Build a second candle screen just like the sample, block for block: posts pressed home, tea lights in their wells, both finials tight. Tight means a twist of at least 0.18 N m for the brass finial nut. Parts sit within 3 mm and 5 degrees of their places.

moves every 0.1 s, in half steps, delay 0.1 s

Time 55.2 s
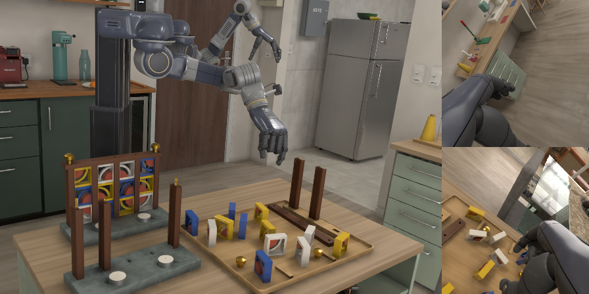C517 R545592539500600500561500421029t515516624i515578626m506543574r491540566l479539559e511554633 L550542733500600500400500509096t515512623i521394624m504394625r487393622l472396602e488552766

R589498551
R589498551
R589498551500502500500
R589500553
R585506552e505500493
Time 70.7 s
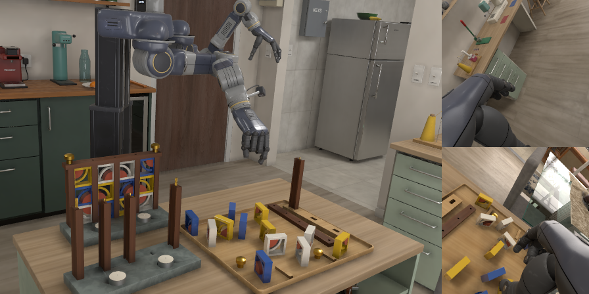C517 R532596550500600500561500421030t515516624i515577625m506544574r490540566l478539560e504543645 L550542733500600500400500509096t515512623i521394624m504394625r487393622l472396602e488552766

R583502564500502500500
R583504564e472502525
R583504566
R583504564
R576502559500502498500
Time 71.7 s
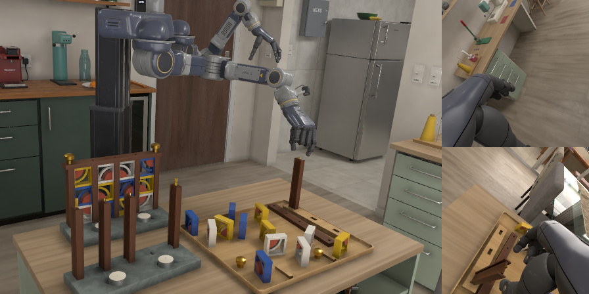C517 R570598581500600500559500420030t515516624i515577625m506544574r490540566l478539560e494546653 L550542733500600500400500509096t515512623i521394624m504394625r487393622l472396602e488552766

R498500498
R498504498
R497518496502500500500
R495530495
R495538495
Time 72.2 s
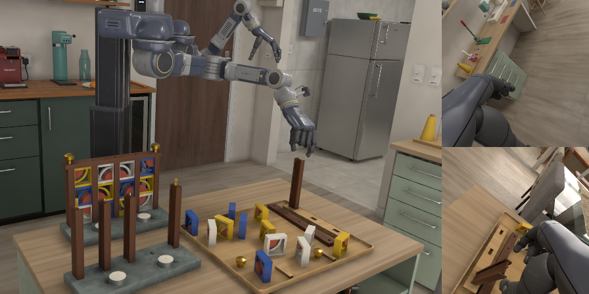C517 R570599581500600500559500420030t515516624i515577625m506544574r490540566l478539560e494547653 L550542733500600500400500509096t515512623i521394624m504394625r487393622l472396602e488552766

R497538496
R498528498
R496520501
R498510500
hold
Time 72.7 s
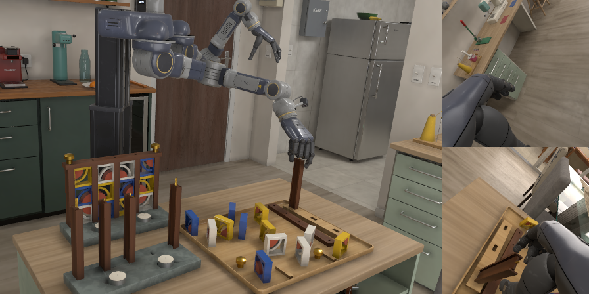C517 R569608581500600501559500420030t515516624i515577625m506544574r490540566l478539560e494553652 L550542733500600500400500509096t515512623i521394624m504394625r487393622l472396602e488552766

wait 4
R497498496
hold
hold
Rt500501500
Rt500505500i500496500
hold
Rt500505500i500496500
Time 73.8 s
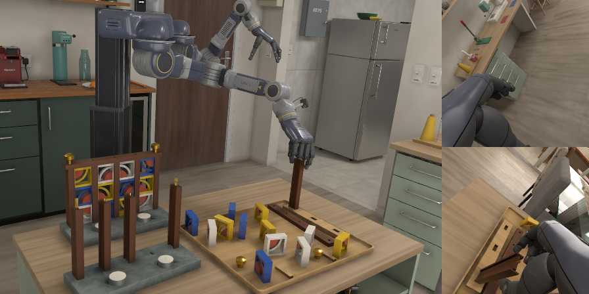C517 R570608581500600500559500420027t515518624i515576625m506544574r490540566l478539560e494553652 L550542733500600500400500509096t515512623i521394624m504394625r487393622l472396602e488552766

Rt500504500i500496500
Rt500503500i500496500
Rt500503500i500496500
Rt500504500i500496500
Ri500496500
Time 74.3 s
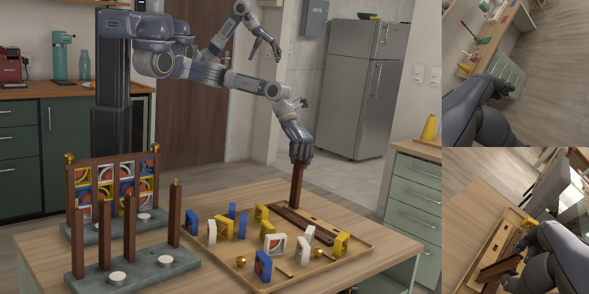C517 R570608581500600500559500420018t515524624i515569625m506544574r490540566l478539560e494553652 L550542733500600500400500509096t515512623i521394624m504394625r487393622l472396602e488552766

Rt500504500i500496500
Rt499500500i499500500
Rt500510498i501491498m500500499r500500498l501500499
Rt501519494i502482494m500500497r500500497l501500497
Rt503525492i504476492
Ri504477492m500500497r500500497
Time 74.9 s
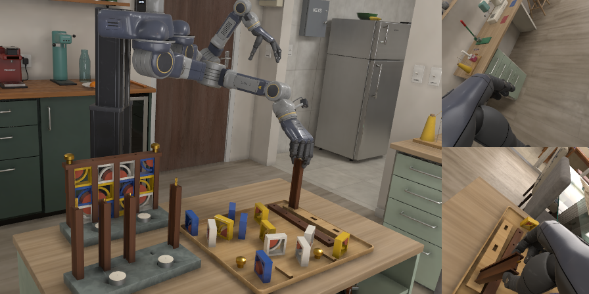C517 R570608581500600500559500420013t515528624i515567625m507544572r490540564l479539557e494553652 L550542733500600500400500509096t515512623i521394624m504394625r487393622l472396602e488552766

Rt503524492i504475491m500500497r500500497l501500497
Rm500500497
Ri503476491m500500497r500500497
Rm500500497r500500497l500500498
hold
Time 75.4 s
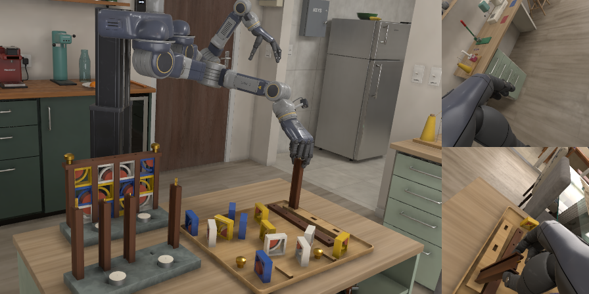C517 R570608581500600500559500420013t515528624i516567625m507544567r491540560l479539554e494553652 L550542733500600500400500509096t515512623i521394624m504394625r487393622l472396602e488552766

Rm500500497r499501498l500501498
hold
hold
Rm500501498r500501499l501498502
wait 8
R496474499e504478501
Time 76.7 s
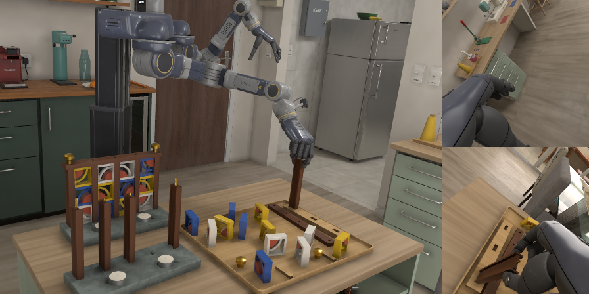C517 R570608581500600500559500420013t515528624i517567625m507545563r490541558l479538554e494553652 L550542733500600500400500509096t515512623i521394624m504394625r487393622l472396602e488552766

R496450499
R495436495
R491430485
R487426472e517456491
R481428461e518450489
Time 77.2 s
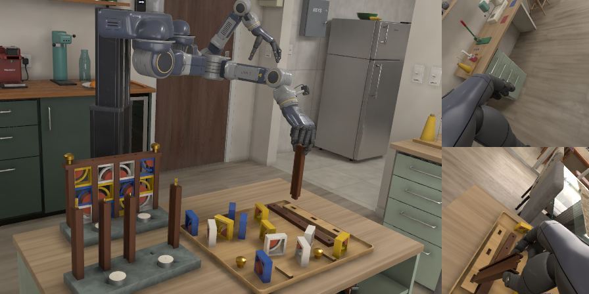C517 R569593579501600500560500420013t515528624i517567625m507545563r490541558l479538554e496542652 L550542733500600500400500509096t515512623i521394624m504394625r487393622l472396602e488552766

R471438442
R464448425
R458460412e536460463
R452470405e539460456
R450472403e540462450
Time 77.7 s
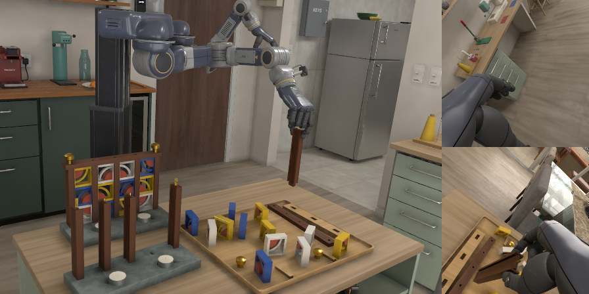C517 R560579560500600501559500420013t515528624i517567625m507545563r490541558l479538554e504531644 L550542733500600500400500509096t515512623i521394624m504394625r487393622l472396602e488552766

R450470405e540464442
R448470406e538464438
R445470408e535466433
R440470413e530466430
R432470417e524464429
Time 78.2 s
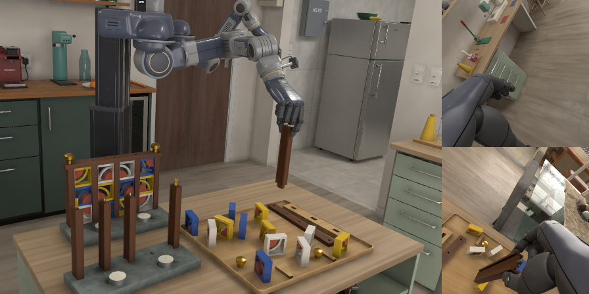C517 R548571536500600501559500420013t515528624i517567625m507545563r490541558l479538554e513522630 L550542733500600500400500509096t515512623i521394624m504394625r487393622l472396602e488552766

R425470422e517462428
R420470429e519482427
R415470434e519496425
R410472441e516502422
R407472448e512500421
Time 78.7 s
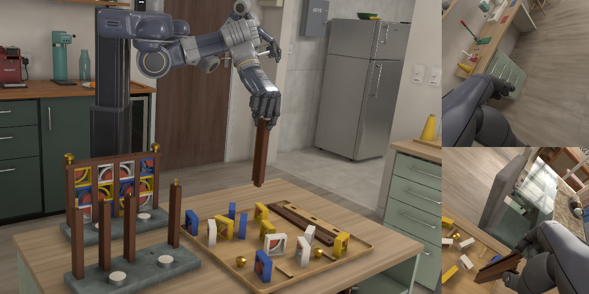C517 R528563515500600501560500420013t515528624i517567625m507545563r490541558l479538554e519515610 L550542733500600500400500509096t515512623i521394624m504394625r487393622l472396602e488552766

R403470457e508502419
R398472466e501502416
R395474470500498500500e498508411
R396478474e488496411
R398488476e482498410
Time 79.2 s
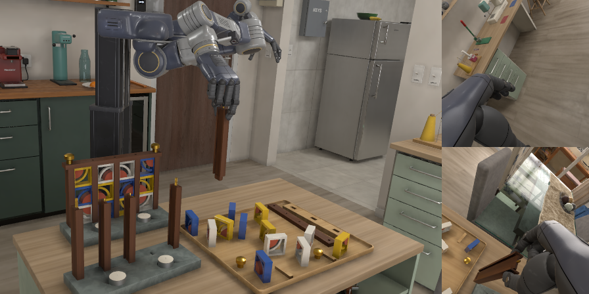C517 R498555503500600500560500420013t515528624i517567625m507545563r490541558l479538554e520515581 L550542733500600500400500509096t515512623i521394624m504394625r487393622l472396602e488552766

R400502477e477508409
R405518479500500500500
R417536480
R430550484
R447564489
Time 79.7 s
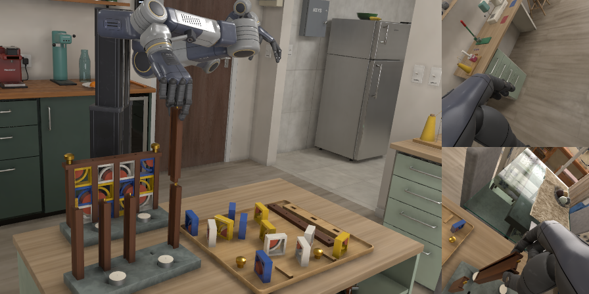C517 R475558497501600500560500420013t515528624i517567625m507545563r490541558l479538554e514516562 L550542733500600500400500509096t515512623i521394624m504394625r487393622l472396602e488552766

R462572493
R475572496e491526475
R484572499e495526483
R490572500e500532488
R494572499e500536490
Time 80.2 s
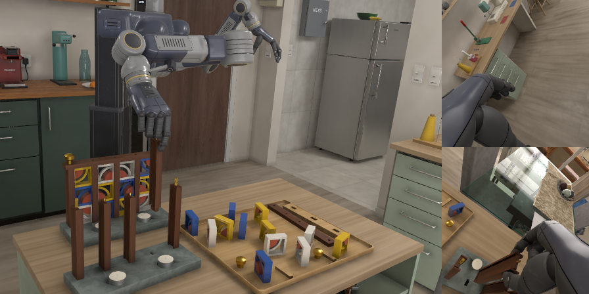C517 R466578495501600500560500420013t515528624i517567625m507545563r490541558l479538554e510523552 L550542733500600500400500509096t515512623i521394624m504394625r487393622l472396602e488552766

R498572500e499536492
R498570500
R496560501
R498548500
R498528502
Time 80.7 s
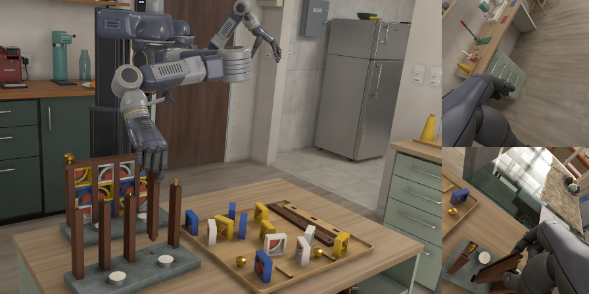C517 R465598495500600500560500420013t515528624i517567625m507545563r490541558l479538554e510534549 L550542733500600500400500509096t515512623i521394624m504394625r487393622l472396602e488552766

hold
hold
hold
hold
hold
hold
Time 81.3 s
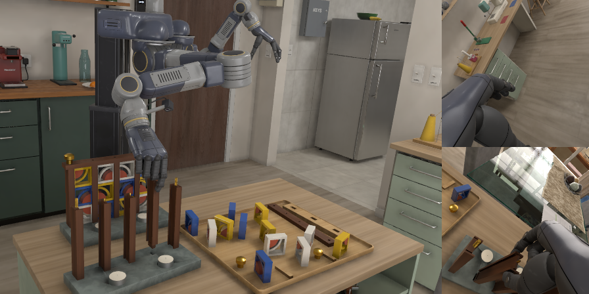C517 R465601495500600500560500420013t515528624i517567625m507545563r490541558l479538554e510535549 L550542733500600500400500509096t515512623i521394624m504394625r487393622l472396602e488552766

hold
R500502500
R500506502498500500500
R500510502498498500500
R500510500e500500500
R500508500
R498508500498500498500
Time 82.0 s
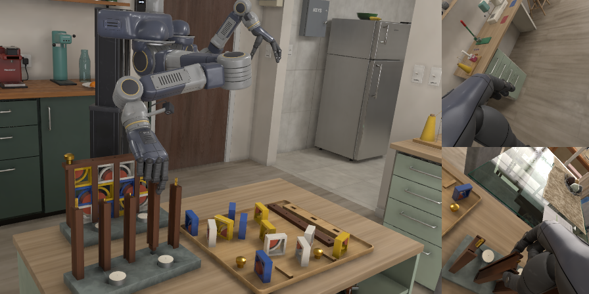C517 R466603495500600499561499421013t515528624i517567625m507545563r490541558l479538554e510536550 L550542733500600500400500509096t515512623i521394624m504394625r487393622l472396602e488552766

R498510500
R498508500500500500500
R498508500
R498510500
R498510500
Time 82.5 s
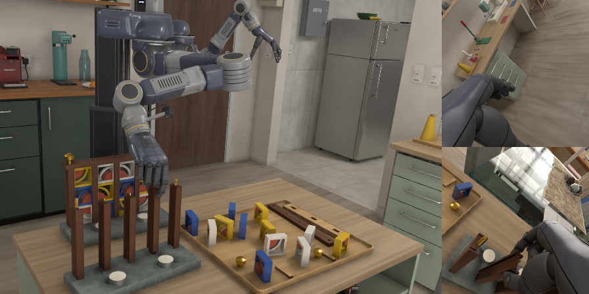C517 R466606495500600499561499421013t515528624i517567625m507545563r490541558l479538554e510538550 L550542733500600500400500509096t515512623i521394624m504394625r487393622l472396602e488552766

R498508500
R498508500
R498510500
R498510500
R498512500
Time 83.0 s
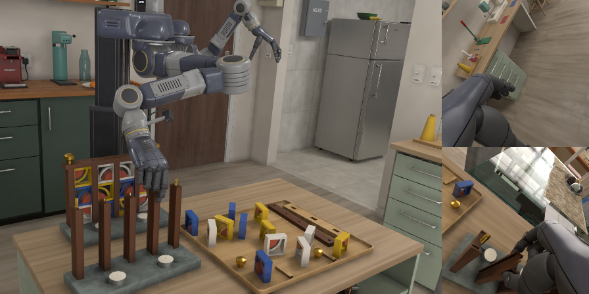C517 R466608495501600498561498421013t515528624i517566625m507545563r490541558l479538554e510539549 L550542733500600500400500509096t515512623i521394624m504394625r487393622l472396602e488552766

R498500498
hold
R500502500
hold
hold
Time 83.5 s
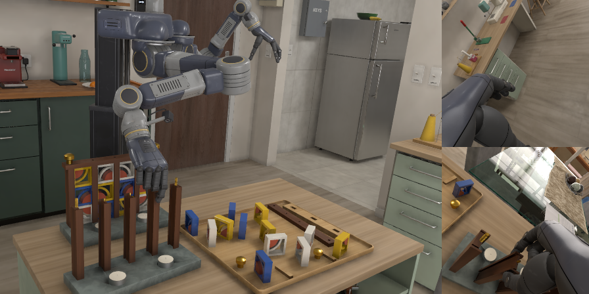C517 R466608495500600499561499421013t515528624i517566625m507545563r490541558l479538554e510539549 L550542733500600500400500509096t515512623i521394624m504394625r487393622l472396602e488552766

hold
Rt503523493i502477492
Rt501511497i501489497
Rt500499500i501500500
Rt501498500i501502500
Rt500497500i500503500
Rt500497500i500503500
Rt500491500i499508500m500499503r500500502l500500501
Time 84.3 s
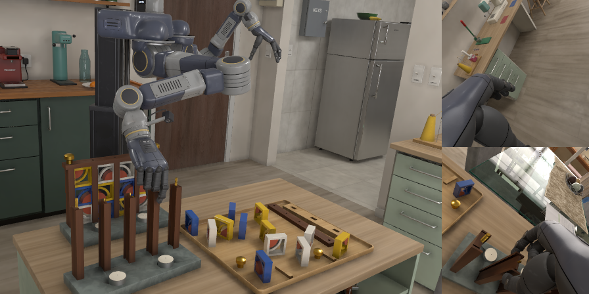C517 R466608495500600499561499421018t515524624i517570625m507545563r490541558l479538554e510539550 L550542733500600500400500509096t515512623i521394624m504394625r487393622l472396602e488552766

Rm500499507r500498503l500500503
Rm500498508r500499506
Ri499502500m500499507
Rm500500505l500500502
Rr500500502
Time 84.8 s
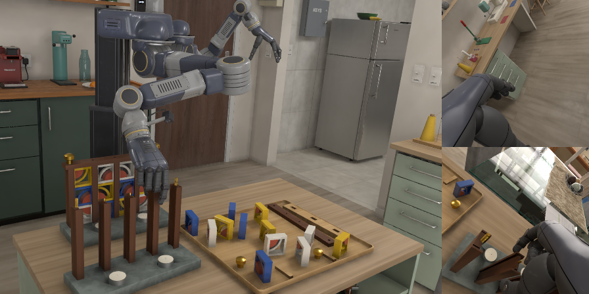C517 R466608495500600499561499421029t515516624i516577625m507543572r490540563l479538557e510539550 L550542733500600500400500509096t515512623i521394624m504394625r487393622l472396602e488552766

Rr500500502
R498484500l500501501
R498462500r500500502
R500446502
R505438503l500500501e504460511
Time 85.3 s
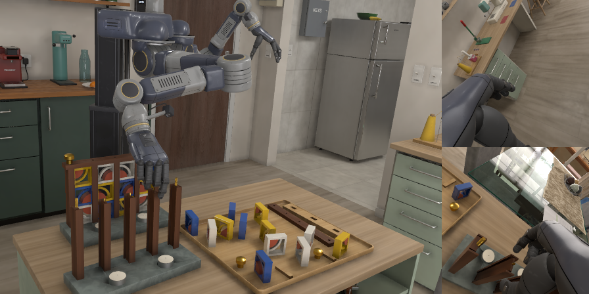C517 R466601495500600499561499421029t515516624i516577625m507543574r490540566l478539559e511536551 L550542733500600500400500509096t515512623i521394624m504394625r487393622l472396602e488552766

R524448518500496500500e518462531
R554470541500490500500
R577488553502486500500
R584498558502486500500e541494594
R584506558500482500500e536492599
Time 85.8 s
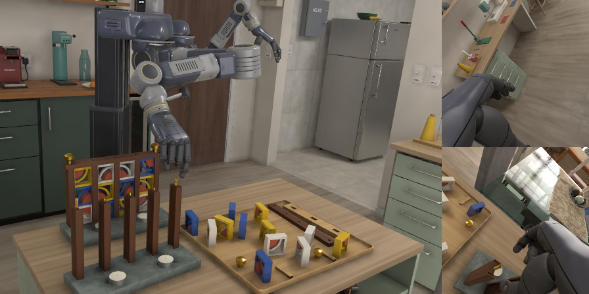C517 R482593506500600499568499427029t515516624i515577625m507543574r490540566l478539560e520530568 L550542733500600500400500509096t515512623i521394624m504394625r487393622l472396602e488552766

R583518556500480500500e525502595
R579532553502476500500e519514584
R574544550502472500500e510520567
R567558547502468500500e508526555
R562568542500466500500e503534540
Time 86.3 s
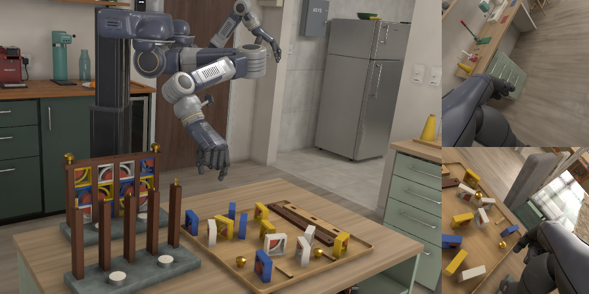C517 R502602520500600500582500443029t515516624i515577625m507543574r490540566l478539560e524533587 L550542733500600500400500509096t515512623i521394624m504394625r487393622l472396602e488552766

R560572538500464498500e502538532 Le502502500
R558572538502464498500e501540528
R558572540502464500500e497544527
R556570541500466500500e495542529
R547560534500472498500e496534523
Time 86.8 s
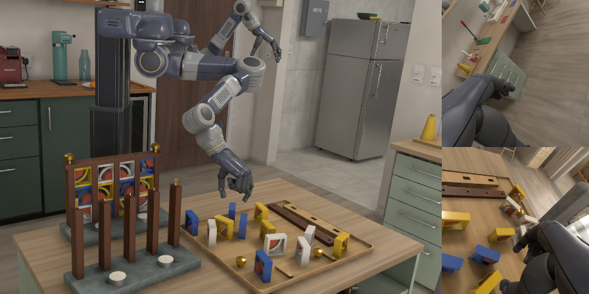C517 R519622532500600501597500474029t515516624i515577625m507543574r490540566l478539560e524543596 L550542733500600500400500509096t515512623i521394624m504394625r487393622l472396602e488552766

R535544524500478498500e496526513
R519526513500486500500e497516507
R505510505e498506502
Re500498500
hold
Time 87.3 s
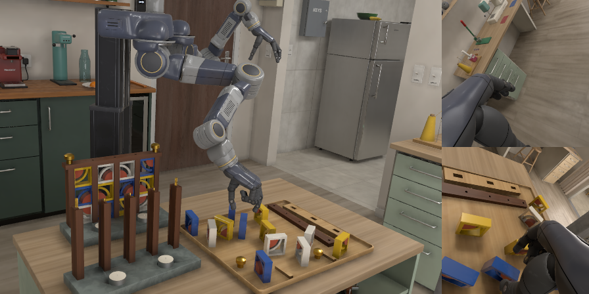C517 R525630537500600500599500488029t515516624i515577625m507543574r490540566l478539560e523549600 L550542733500600500400500509096t515512623i521394624m504394625r487393622l472396602e488552766

hold
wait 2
R499498496
hold
R498500498
hold
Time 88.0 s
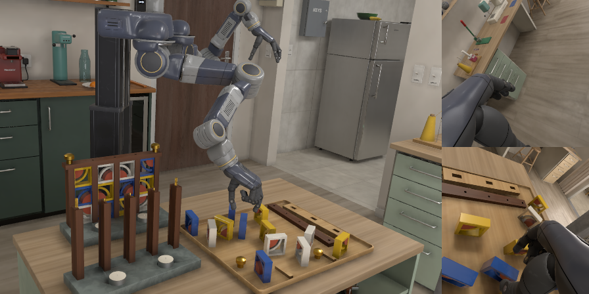C517 R525630537500600500599500488029t515516624i515577625m507543574r490540566l478539560e523549600 L550542733500600500400500509096t515512623i521394624m504394625r487393622l472396602e488552766

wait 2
Rt500497501i500505501m499500506r500500501
Rt500488502i502514502m499505524r499499514l501498506
Rt500479500i504524500m498528544r497515543l501502528
Rt500478498i505523498m497551544r496547553l497528547
Rt500483497m498556527r496559540l492558539
Rm501539508r500552515l492563515
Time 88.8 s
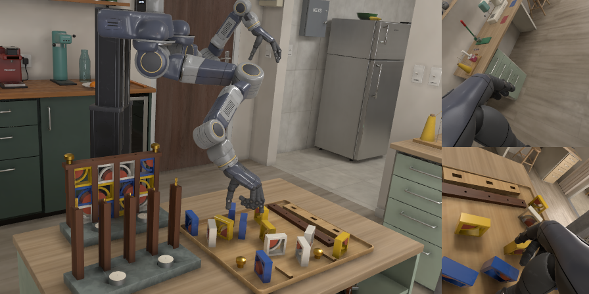C517 R525630537500600500599500488081t515494624i520602625m503578623r487565617l478549600e523549600 L550542733500600500400500509096t515512623i521394624m504394625r487393622l472396602e488552766

Rm501518500r501524500l497537498
Rr501513498l500515494
Rl500506497
hold
hold
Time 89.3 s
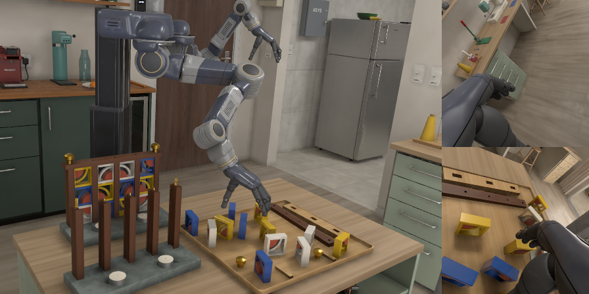C517 R525630537500600500599500488096t515488623i521605624m504606626r487606622l472603603e523549600 L550542733500600500400500509096t515512623i521394624m504394625r487393622l472396602e488552766

hold
Rt500513502i500493501m500493500r500493500l501495503
Rt500517502i500488501m500489500r500488500l501491505
Rt500516501i500487501m500489500r500489500
Rt500511500i500489500m500488500r500489500l500491504
Rt500511500i500489500m500488500r500489500l500491503
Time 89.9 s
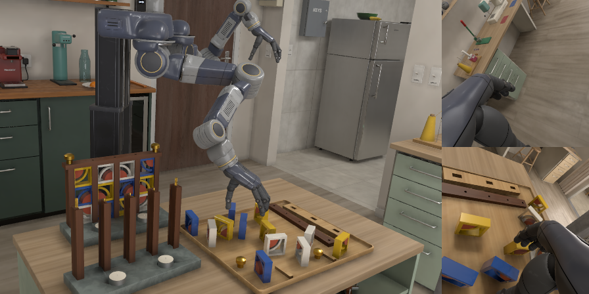C517 R525630537500600500599500488074t515505625i521592626m504595625r487595622l472596607e523549600 L550542733500600500400500509096t515512623i521394624m504394625r487393622l472396602e488552766

Rt500513500i500490500m500488500r500489500l500491502
Rt500512500i501489500m500488500r500488500l500488501
Rt500509500i501489500m500488500r500488500l500488500
Rt500500499i500499500m500499500r500493500l500493500
Rt501507498i500496499m500498499r500494500l500495500
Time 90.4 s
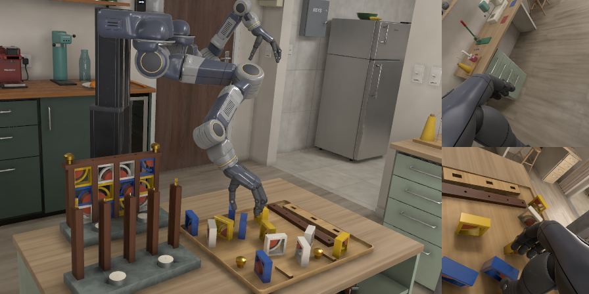C517 R525630537500600500599500488041t515520625i521576626m504576626r487577622l472578609e523549600 L550542733500600500400500509096t515512623i521394624m504394625r487393622l472396602e488552766

Rt500498500i500499500m500499500
Rt500505499i500494499m500495499
Rt501509499i500492499m500495499l500499500
Rt500499500i500499500m499500500
Rt500504500i500498500m500499500
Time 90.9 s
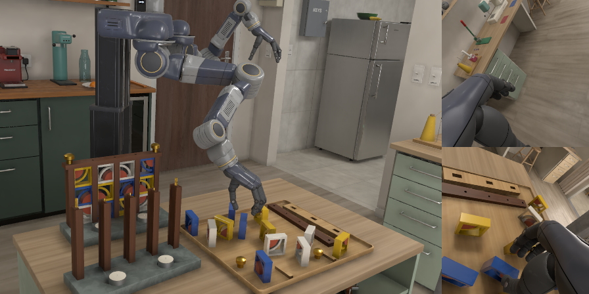C517 R525630537500600500599500488030t516526623i521570625m504573624r487573622l472575609e523549600 L550542733500600500400500509096t515512623i521394624m504394625r487393622l472396602e488552766

Rt499494501i500503501m500500501
hold
hold
R498508498
R496524499
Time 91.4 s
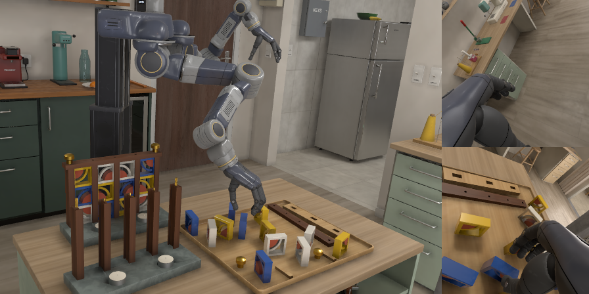C517 R525630537500600500599500488036t515521624i521572626m504573625r487573622l472575609e523549600 L550542733500600500400500509096t515512623i521394624m504394625r487393622l472396602e488552766

R496534499
R496532499
R496522499
hold
hold
